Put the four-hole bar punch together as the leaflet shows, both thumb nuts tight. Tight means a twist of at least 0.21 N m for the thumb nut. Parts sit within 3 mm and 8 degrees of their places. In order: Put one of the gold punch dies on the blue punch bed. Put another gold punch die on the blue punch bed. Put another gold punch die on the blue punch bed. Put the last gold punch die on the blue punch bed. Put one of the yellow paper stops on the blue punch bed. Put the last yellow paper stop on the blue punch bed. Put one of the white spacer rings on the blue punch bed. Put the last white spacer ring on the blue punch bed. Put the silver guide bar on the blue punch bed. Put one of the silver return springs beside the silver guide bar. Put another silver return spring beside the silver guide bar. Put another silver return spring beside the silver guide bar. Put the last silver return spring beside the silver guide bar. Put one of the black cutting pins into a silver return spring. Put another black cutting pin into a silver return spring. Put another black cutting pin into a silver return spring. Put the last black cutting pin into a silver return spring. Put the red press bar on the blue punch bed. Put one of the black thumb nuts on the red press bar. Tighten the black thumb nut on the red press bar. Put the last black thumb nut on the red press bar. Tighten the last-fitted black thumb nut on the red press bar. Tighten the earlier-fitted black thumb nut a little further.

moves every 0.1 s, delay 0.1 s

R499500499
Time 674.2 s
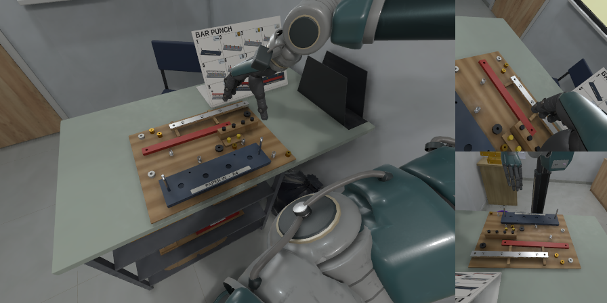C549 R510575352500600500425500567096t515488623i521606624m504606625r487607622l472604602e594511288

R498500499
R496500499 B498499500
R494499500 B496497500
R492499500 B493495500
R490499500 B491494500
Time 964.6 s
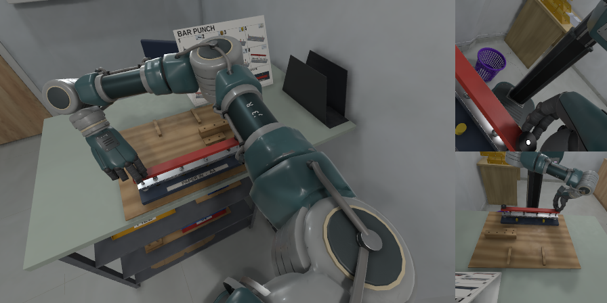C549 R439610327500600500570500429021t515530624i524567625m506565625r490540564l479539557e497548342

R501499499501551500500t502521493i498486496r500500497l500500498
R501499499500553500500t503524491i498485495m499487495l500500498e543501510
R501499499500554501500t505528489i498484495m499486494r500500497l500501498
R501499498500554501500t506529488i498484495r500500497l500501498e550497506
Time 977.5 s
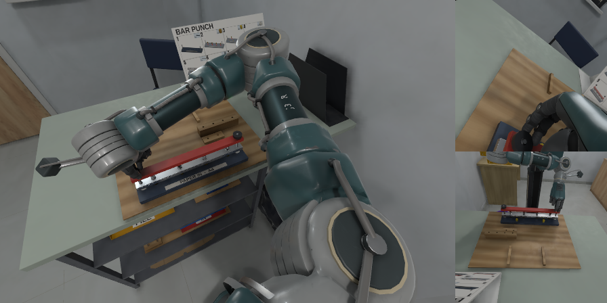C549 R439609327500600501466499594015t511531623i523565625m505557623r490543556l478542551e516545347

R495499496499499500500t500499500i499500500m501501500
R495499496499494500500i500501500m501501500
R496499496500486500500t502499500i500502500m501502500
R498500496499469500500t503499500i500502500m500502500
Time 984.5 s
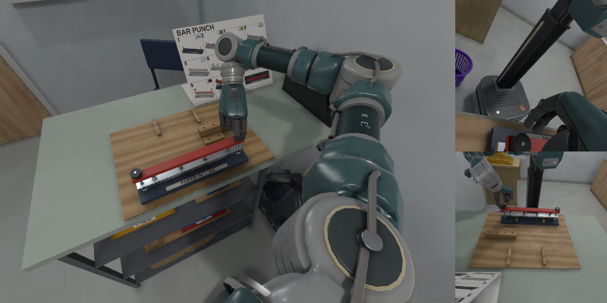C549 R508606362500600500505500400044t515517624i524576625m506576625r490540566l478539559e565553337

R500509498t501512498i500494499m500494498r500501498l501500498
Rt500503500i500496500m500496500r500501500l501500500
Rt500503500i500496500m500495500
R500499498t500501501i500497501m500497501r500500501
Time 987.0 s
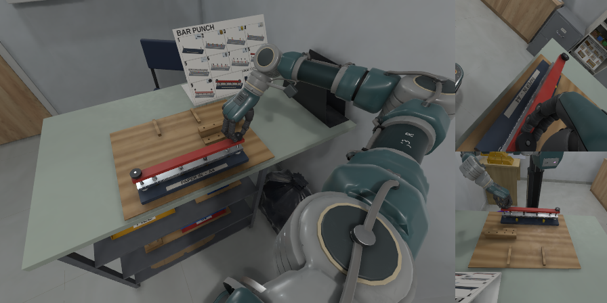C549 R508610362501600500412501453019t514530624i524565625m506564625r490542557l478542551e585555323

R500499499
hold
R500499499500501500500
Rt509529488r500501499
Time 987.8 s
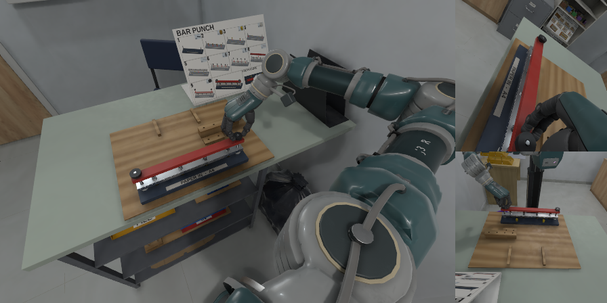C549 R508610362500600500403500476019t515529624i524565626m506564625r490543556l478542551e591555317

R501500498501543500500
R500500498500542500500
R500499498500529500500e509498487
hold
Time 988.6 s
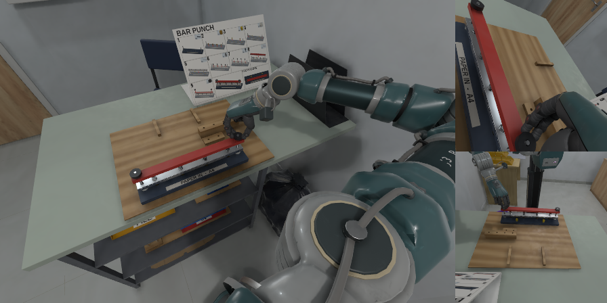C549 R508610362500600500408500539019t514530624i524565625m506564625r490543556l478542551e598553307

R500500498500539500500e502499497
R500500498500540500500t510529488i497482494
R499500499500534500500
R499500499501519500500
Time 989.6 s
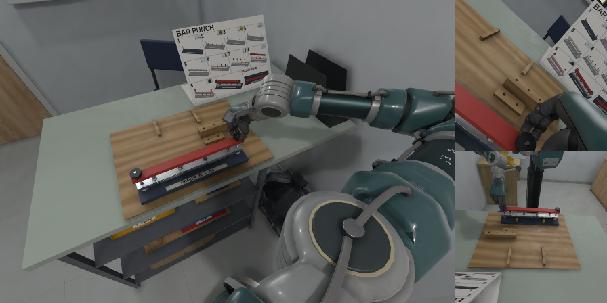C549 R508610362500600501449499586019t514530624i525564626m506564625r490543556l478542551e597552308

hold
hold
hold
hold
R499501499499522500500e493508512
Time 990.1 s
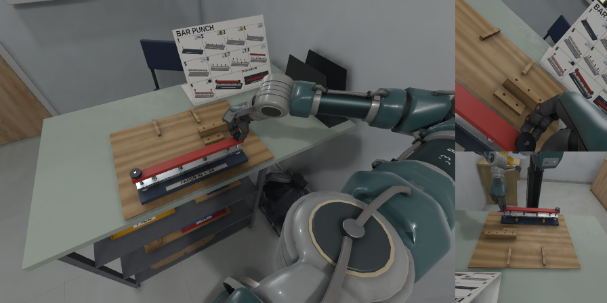C549 R508610362500600501449499586019t514529624i525564626m506563625r490543556l478542551e597552308

R499501499500542500500
R498500500501536500500
hold
R499500500500504500500t514531487m499487494
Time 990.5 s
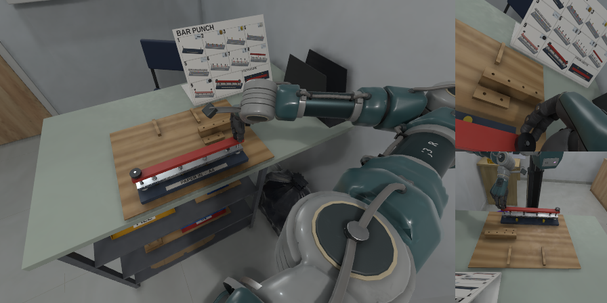C549 R508609362500600501487499599019t513529624i525563625m506563625r490543556l478542551e593554315

hold
R499500500500503500500
R499500500500515499500
R499500500500531500500
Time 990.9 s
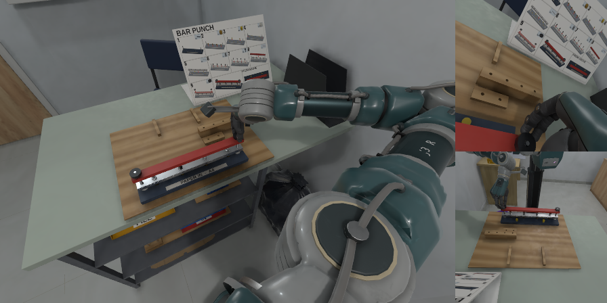C549 R508609362500600500491499600019t514529624i525564625m506563625r490543556l478542551e592554316

R499500500500528500500
hold
R499500500t516531486i496483493
hold
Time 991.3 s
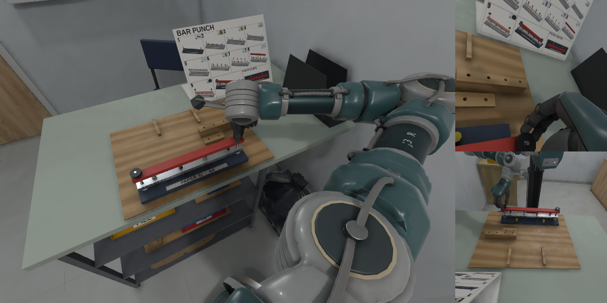C549 R508609362500600500519500598019t513529624i525563625m506563625r490543556l478542551e586555322

R499500500500503500500
R499500500500515500500
R498500500500530500500
R498500500500527499500
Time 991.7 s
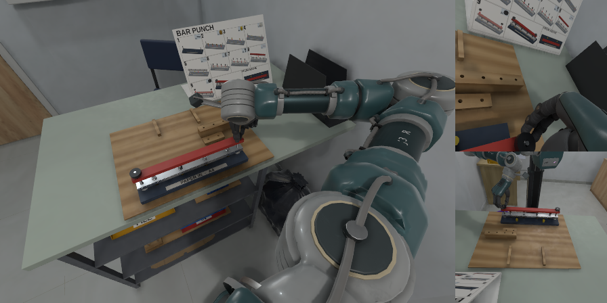C549 R508610362500600500531500595019t514529624i524564625m506563625r490543556l478542551e584555324

R498500500501514499500
hold
hold
R499500500500514500500
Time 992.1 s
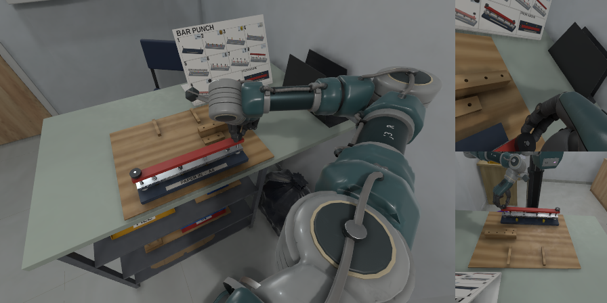C549 R508610362500600501548499588020t513529624i524563625m506563625r490543556l478542551e578555329

R498500500500525501500
R498500501500520500500
hold
R499500500500503500500
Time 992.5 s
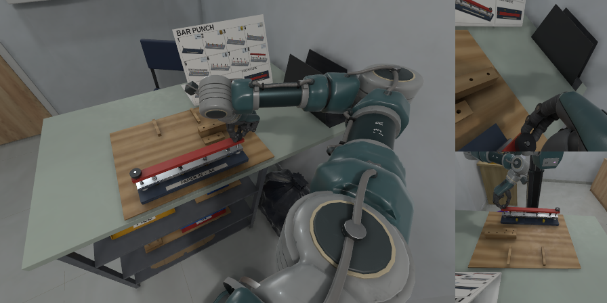C549 R508610362500600500566499575019t511529624i524563625m506564625r490543556l478542551e573556333

hold
R499500500500503500500
R499500500500506500500
R499500500500511500500
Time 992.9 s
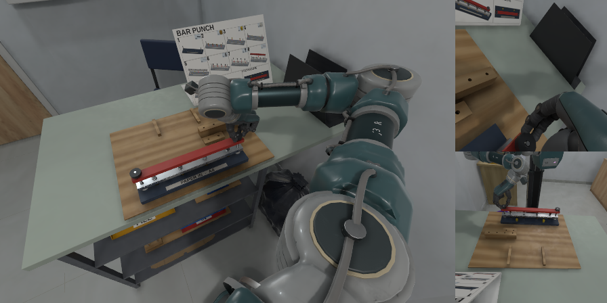C549 R508610362500600500567499574019t511529623i524563625m506564625r490543556l478542551e573556333

R499500500500513500500
R499500500500513500500t514524492i497487496m499490496
R499500500500509500500t506508498i499496499m500496499
R499500500t501499500i500501500m501500500
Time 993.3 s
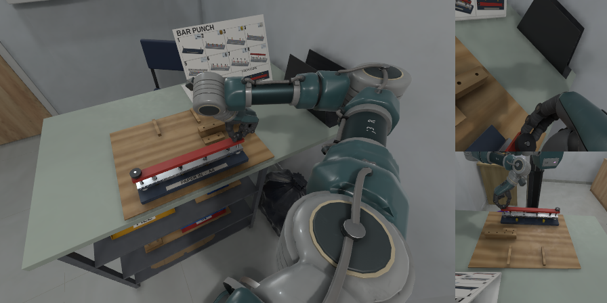C549 R508610362500600500577500564020t509529623i524563625m506564625r490543556l478542551e570556335

Rt502498500i500502500m500501500
R499500499500502501500t503498500i500502500m500501500
Rt503499500i500503500m499502500
R500499499t503495500i500505500m500505499r500499501l500499501
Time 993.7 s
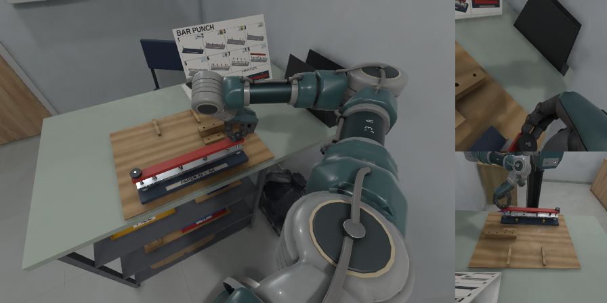C549 R508610362500600500579500561025t510525623i524565625m506567625r490543556l478542551e569556336

R500493498t503491500i500510500m500511499r500499502l500498504
R500486498t503492501m500509500r500498506l500499503
R500482498t502497501i500504500m500504501r500499504l501499505
R500481499t502495500i500506500m500505500l501499504
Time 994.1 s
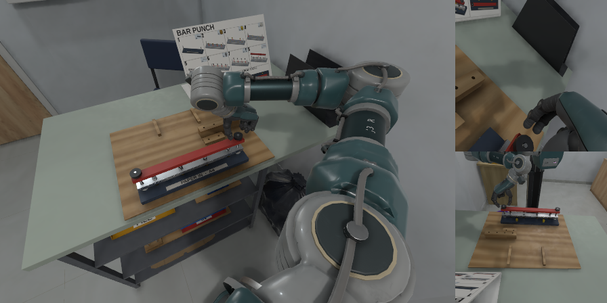C549 R508606362500600500579500561043t513517624i524575625m506576625r490541560l478540554e569556335

R500481499t501490500i500511500m500510500r500500502l501499504
R500481499t501485500i500516500m500515500
R500480499t500483500i500518500m500517500r500500502l500500502e500475497
R500476499t500484500i499515500m500515500r500500502e501472496
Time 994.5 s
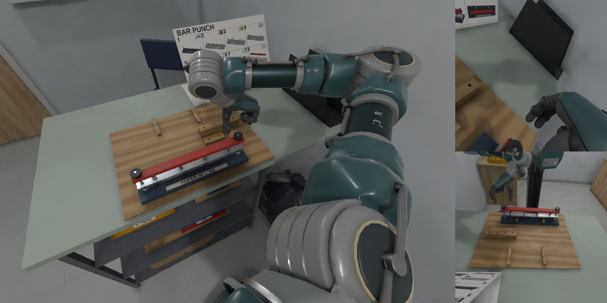C549 R508599362500600500579500561067t515506624i524588625m506588625r490541563l479539559e569549335

R500473499i499510500m500510500r500500502e502473495
R500477498r500500502e501483496
R501486498i500501500e501491497
R501493498r500500501
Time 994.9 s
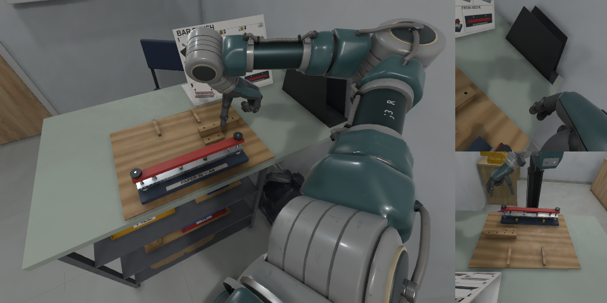C549 R508589362500600500579500561093t515493624i523602625m506601625r490541565l478539560e569539334

hold
hold
hold
hold
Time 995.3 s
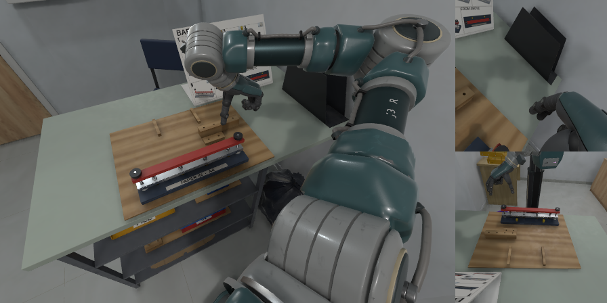C549 R508588362500600500579500561094t515492624i523601625m506601625r490541565l478539560e569537333

hold
hold
hold
hold
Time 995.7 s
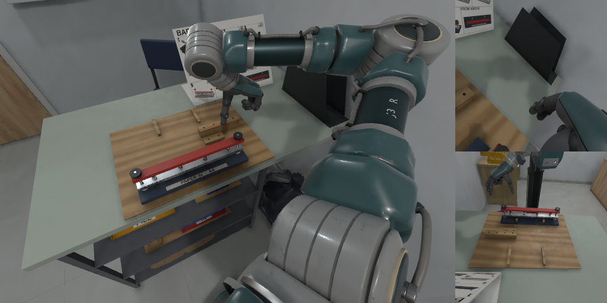C549 R508588362500600500579500561094t515492624i523601625m506601625r490541566l478539560e569537333

hold
hold
hold
hold
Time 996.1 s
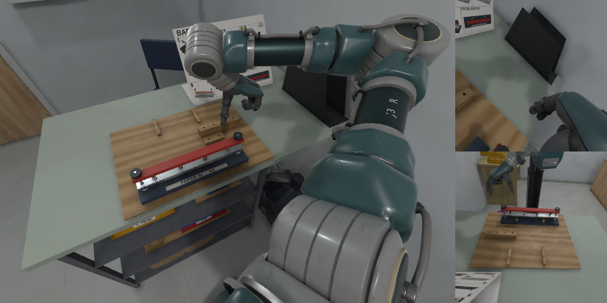C549 R508588362500600500579500561094t515492624i523601625m506601625r490541566l478539560e569537333

done
